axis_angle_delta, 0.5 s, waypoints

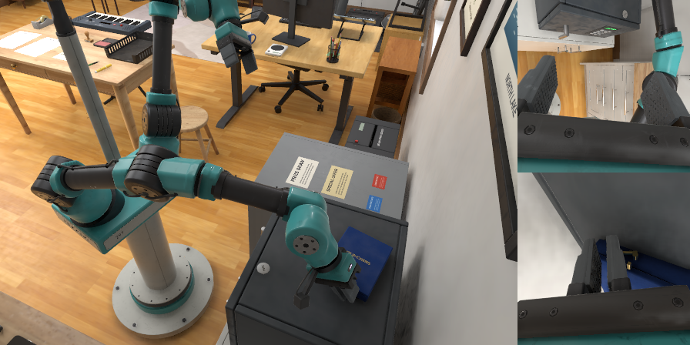R 921 -50 41, 58 11 -81, -81 -1 -58, 11. L 412 232 321, 67 -39 -64, 2 -84 54, 94. Camera 982 -473 754, -43 59 -68, 81 59 0

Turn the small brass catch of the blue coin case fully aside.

right position: 0.0 0.0 0.4; rotation: -0.09 -0.21 -0.97 0.1
left position: 0.0 0.0 0.0
